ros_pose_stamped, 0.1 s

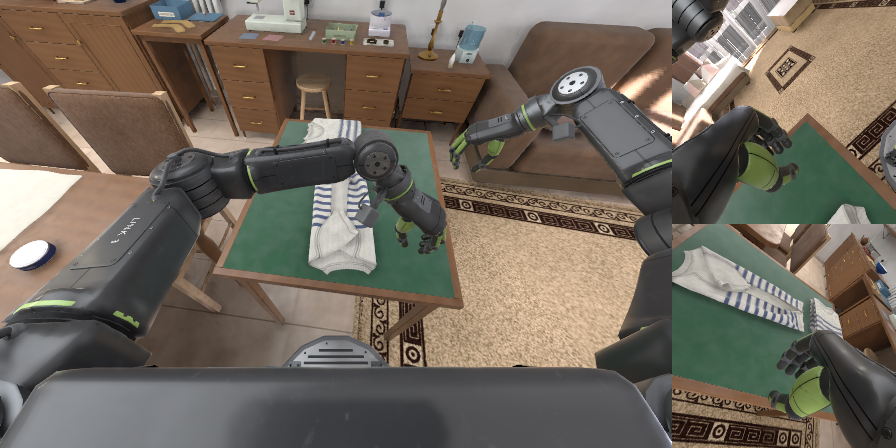R 557 -327 918, 0 0 -100, 36 93 0, 29, tips 15 24 124, 21 69 125, 4 69 125, -13 69 122, -28 71 109. L 332 -151 895, -3 -8 -100, 35 93 -9, 21, tips 15 -29 124, 21 -65 125, 4 -65 125, -13 -65 122, -27 -67 109. Base. Head 0 55. Camera 95 21 1310, 57 -1 -82, 0 -100 2
right_pose: {position: {x: 0.5574, y: -0.3269, z: 0.9183}, orientation: {x: 0.182, y: 0.983, z: -0.001, w: 0.002}}
right_gripper: {position: 0.0294}
right_thumb: {thumb_x: 0.0150, thumb_y: 0.0244, thumb_z: 0.1243}
right_index: {index_x: 0.0211, index_y: 0.0687, index_z: 0.1251}
right_middle: {middle_x: 0.0040, middle_y: 0.0688, middle_z: 0.1251}
right_ring: {ring_x: -0.0128, ring_y: 0.0694, ring_z: 0.1218}
right_little: {little_x: -0.0275, little_y: 0.0714, little_z: 0.1095}
left_pose: {position: {x: 0.3321, y: -0.1512, z: 0.8951}, orientation: {x: -0.181, y: -0.983, z: 0.043, w: 0.005}}
left_gripper: {position: 0.0208}
left_thumb: {thumb_x: 0.0153, thumb_y: -0.0290, thumb_z: 0.1245}
left_index: {index_x: 0.0211, index_y: -0.0648, index_z: 0.1252}
left_middle: {middle_x: 0.0038, middle_y: -0.0646, middle_z: 0.1252}
left_ring: {ring_x: -0.0127, ring_y: -0.0650, ring_z: 0.1215}
left_little: {little_x: -0.0274, little_y: -0.0672, little_z: 0.1094}
base: {forward: 0.0000, left: 0.0000, turn_left: 0.000}
head: {pan: -0.001, tilt: 0.960}

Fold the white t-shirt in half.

right_pose: {position: {x: 0.5566, y: -0.3256, z: 0.9194}, orientation: {x: 0.181, y: 0.983, z: -0.002, w: 0.001}}
right_gripper: {position: 0.0355}
right_thumb: {thumb_x: 0.0150, thumb_y: 0.0194, thumb_z: 0.1243}
right_index: {index_x: 0.0211, index_y: 0.0737, index_z: 0.1251}
right_middle: {middle_x: 0.0040, middle_y: 0.0738, middle_z: 0.1251}
right_ring: {ring_x: -0.0128, ring_y: 0.0744, ring_z: 0.1218}
right_little: {little_x: -0.0276, little_y: 0.0764, little_z: 0.1095}
left_pose: {position: {x: 0.3320, y: -0.1512, z: 0.8959}, orientation: {x: -0.181, y: -0.983, z: 0.044, w: 0.006}}
left_gripper: {position: 0.0281}
left_thumb: {thumb_x: 0.0153, thumb_y: -0.0230, thumb_z: 0.1244}
left_index: {index_x: 0.0211, index_y: -0.0708, index_z: 0.1252}
left_middle: {middle_x: 0.0038, middle_y: -0.0706, middle_z: 0.1252}
left_ring: {ring_x: -0.0127, ring_y: -0.0710, ring_z: 0.1215}
left_little: {little_x: -0.0274, little_y: -0.0732, little_z: 0.1094}
base: {forward: 0.0001, left: 0.0002, turn_left: 0.000}
head: {pan: -0.004, tilt: 0.960}
